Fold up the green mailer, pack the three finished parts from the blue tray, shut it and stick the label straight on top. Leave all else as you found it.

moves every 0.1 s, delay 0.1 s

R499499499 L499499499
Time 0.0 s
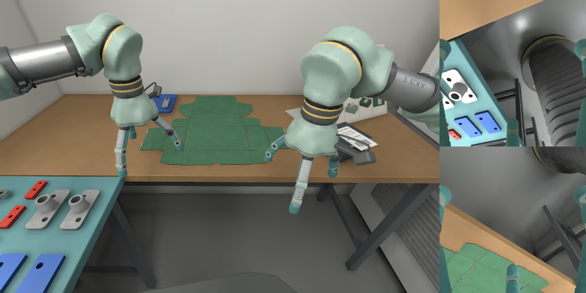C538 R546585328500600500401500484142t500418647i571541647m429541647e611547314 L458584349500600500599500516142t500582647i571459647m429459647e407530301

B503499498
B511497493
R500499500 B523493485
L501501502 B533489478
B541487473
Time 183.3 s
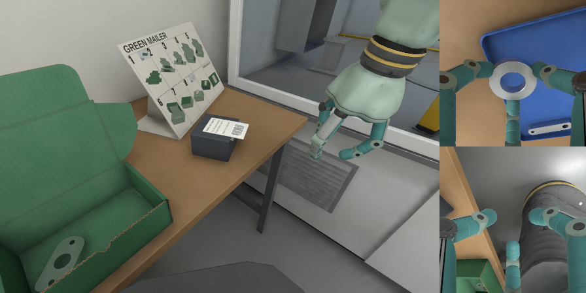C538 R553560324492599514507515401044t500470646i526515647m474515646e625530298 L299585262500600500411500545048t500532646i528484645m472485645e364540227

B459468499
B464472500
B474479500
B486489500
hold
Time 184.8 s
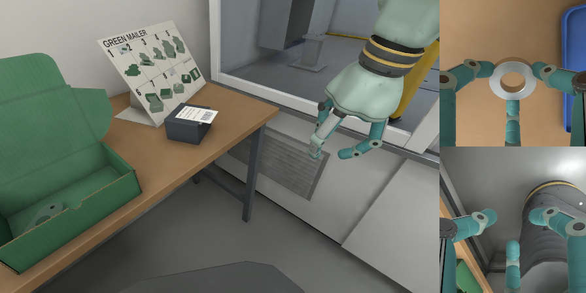C538 R552560324491598515507516401044t500470646i526515647m474515646e620530302 L299584263500600500411500545048t500532646i528485645m472484645e360541232

hold
L509497510500497500500
L518496523500494500500t500480492i476514489m523514489
L532493541500489500500t500479492i475515488m525515489
L543492554500484500500t500478491m525515488
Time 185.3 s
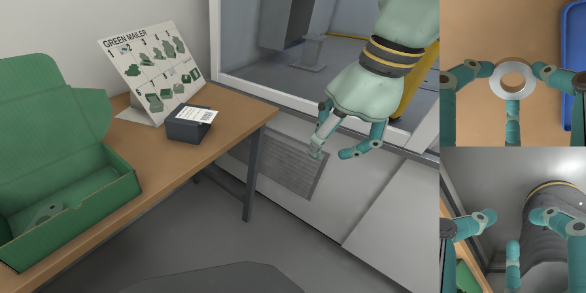C538 R552560324491598515507516401044t500470646i526515647m474515646e620530302 L301584266500600500410500543048t500532646i528485645m472484645e360541231

L550491564500482500500
L555492565500480500500
L563492555500479500500
L571491539501478500500
L577490514501478499500
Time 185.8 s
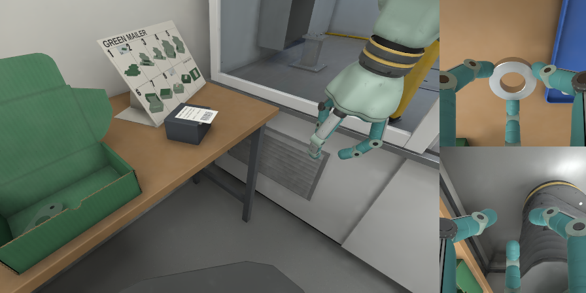C538 R552560324491598515507515401044t500470646i526515647m474515646e620530302 L323581292499600499401499516048t500532645i528484645m473484645e360541234

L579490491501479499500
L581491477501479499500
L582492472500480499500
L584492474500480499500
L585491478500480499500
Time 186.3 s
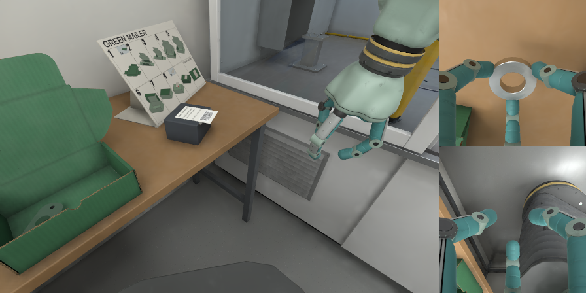C538 R552560324491598515507516401044t500470646i526515647m474515646e620530302 L353578290499600500401499489048t500532645i528484645m473484645e359547225

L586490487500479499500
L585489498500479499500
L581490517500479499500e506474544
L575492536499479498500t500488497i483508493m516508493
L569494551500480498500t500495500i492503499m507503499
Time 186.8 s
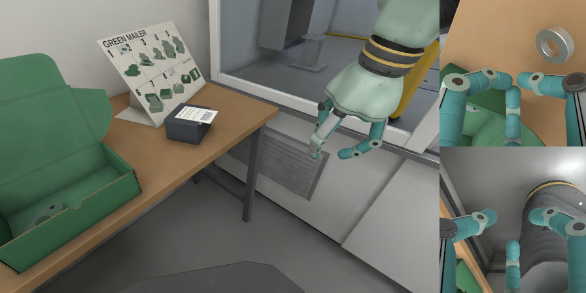C538 R552560325491598515507516401044t500470646i526515647m474515646e620530302 L387575287498600501408498460001t500512638i507498636m494497636e359544229

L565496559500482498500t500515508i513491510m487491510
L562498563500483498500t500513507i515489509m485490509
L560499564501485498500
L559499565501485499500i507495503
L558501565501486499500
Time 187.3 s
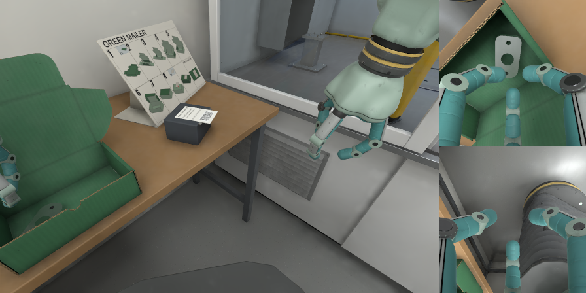C538 R552560324491598515507516401044t500470646i526515647m474515646e620530302 L416574312499600499423499436028t500523646i519489646m481489646e372534267

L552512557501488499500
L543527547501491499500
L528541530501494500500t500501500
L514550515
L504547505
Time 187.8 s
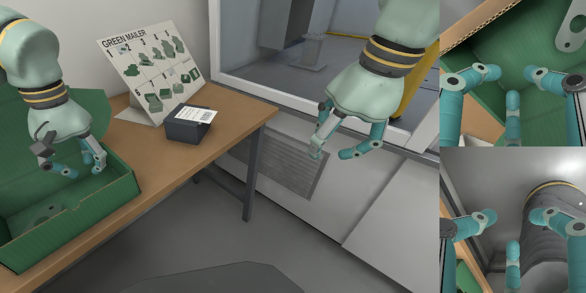C538 R552560324491598515507516401044t500470646i526515647m474515646e620530301 L434583332499600499433499426031t500523646i520488646m479488646e384541286

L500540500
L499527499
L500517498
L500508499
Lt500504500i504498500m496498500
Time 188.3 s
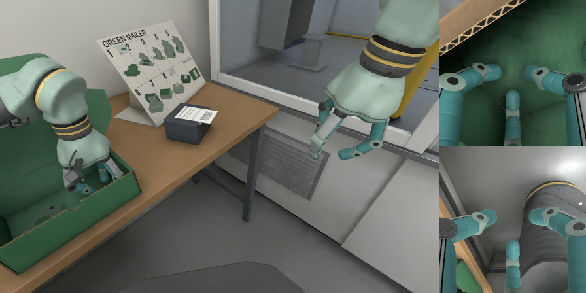C538 R552560324491598515507516401044t500470646i526515647m474515646e620530302 L435597333499600500433499425031t500524646i520488646m479488646e383549287

L500500499t500513500i511494500m489494500
Lt500517500i515492500m486491500
Li512493500
hold
hold
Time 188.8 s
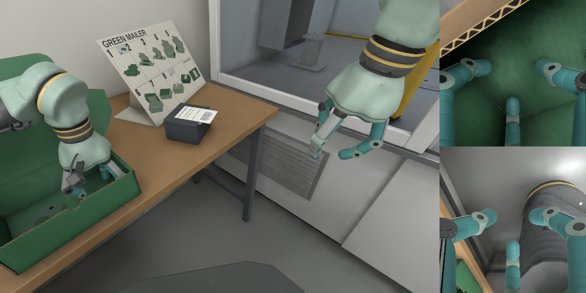C538 R552560324491598515507516401044t500470646i526515647m474515646e620530302 L435598333499600500433500425060t500539646i533481647m467481646e383549287

L500498499
L500490499
L500480499
L500463500
L499449499
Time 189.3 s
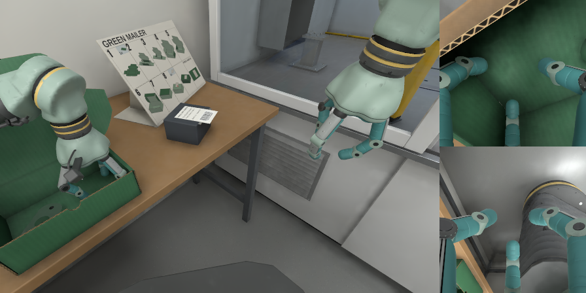C538 R552560324491598515507515401044t500470646i526515647m474515646e620530302 L435594333499600500433499425066t500541646i536479646m465479646e383547287

L492445489
L481450476
L466466458
L454481443
L445492435
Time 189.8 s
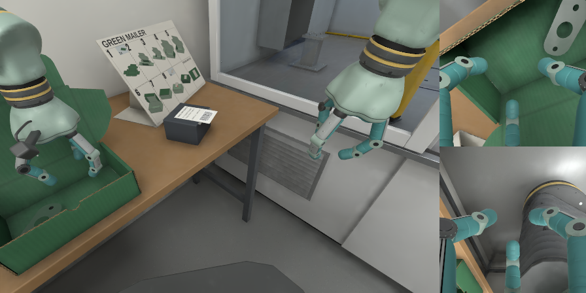C538 R552560324491598515507515401044t500470646i526515647m474515646e620530301 L428576325499600500433500426066t500541646i536479646m465479646e380535280

L441497432
L439498433
L439498434499499500500t500497500i497502500m502502500
L437500437i496502500m503502500
L434503442t500490498i487507497m512507497
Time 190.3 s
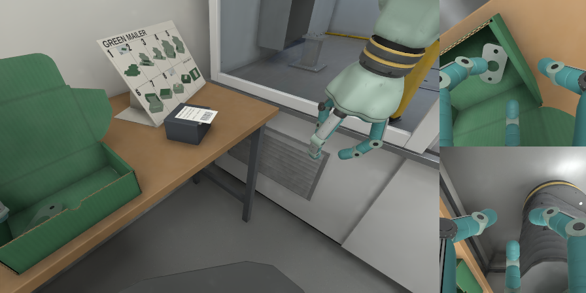C538 R552560324491598515507516401044t500470646i526515647m474515646e620530302 L403574298500600501434500425064t500540646i535480647m465480646e363539249

L428507458t500499500i498501500m501501500
L421509476t500492499i490506498m510506498
L417511496t500503501i504498501m496498501
L415511511t500502501i504498501m497498501
L417511523500499501500
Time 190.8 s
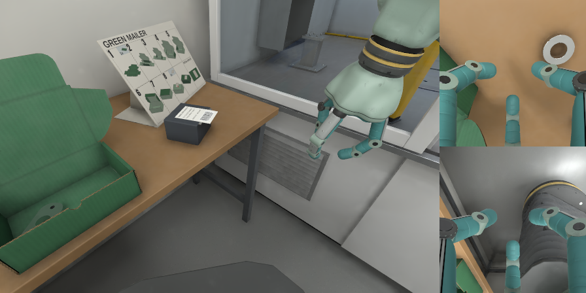C538 R552560325491598515507516401044t500470646i526515647m474515646e620531302 L372578286501600500434501425049t500534646i527484646m472484645e358548224

L419510531
L422509535
L425508535
L434506532e508481549
L446504525
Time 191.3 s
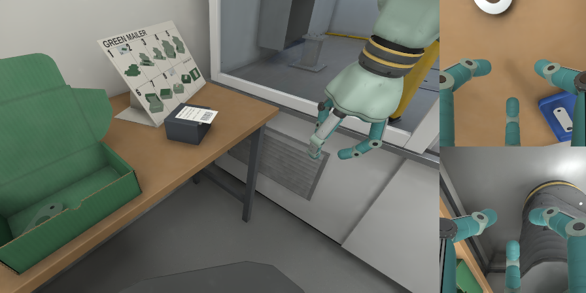C538 R552560324491598515507516401044t500470646i526515647m474515646e620530302 L339582298502600500434501424057t500537647i532482647m468482646e359545233

L463501517
hold
L492498503500500502500
L498498501
hold
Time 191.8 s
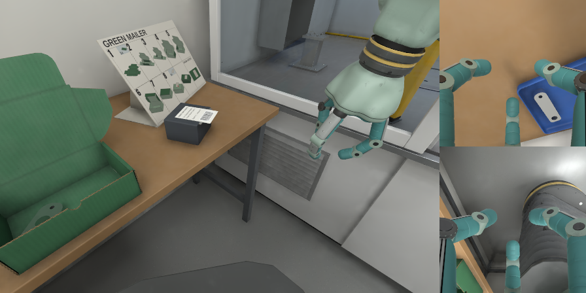C538 R552560324491598515507516401044t500470646i526515647m474515646e620530302 L327583304501600500434501424057t500537647i532482647m468482646e362541245

hold
B501501500
B508506500
B520515500
B532525500
